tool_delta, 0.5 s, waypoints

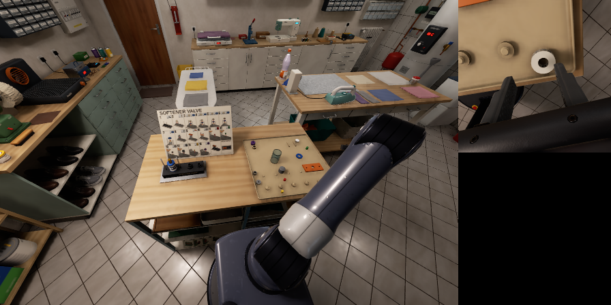R 548 673 422, -1 100 0, 97 1 23, 50. Base. Head -8 49. Camera 754, 0 75 66, 100 0 0

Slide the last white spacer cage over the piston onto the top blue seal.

R497510519499500500500 E499500
